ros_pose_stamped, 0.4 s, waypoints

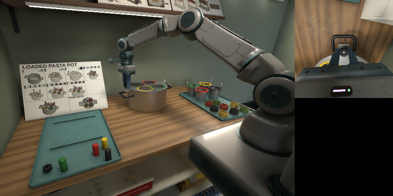R 676 256 1034, 0 0 -100, 97 23 0, 25. Base. Camera -141 531 1308, 83 -42 -38, -44 -90 2
pose: {position: {x: 0.6762, y: 0.2556, z: 1.0341}, orientation: {x: -0.620, y: -0.785, z: -0.001, w: 0.002}}
gripper: {position: 0.0251}
base: {forward: 0.0000, left: 0.0000, turn_left: 0.000}

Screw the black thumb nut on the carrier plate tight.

pose: {position: {x: 0.6757, y: 0.2553, z: 1.0338}, orientation: {x: -0.902, y: -0.433, z: 0.002, w: 0.002}}
gripper: {position: 0.0199}
base: {forward: -0.0001, left: 0.0000, turn_left: 0.000}
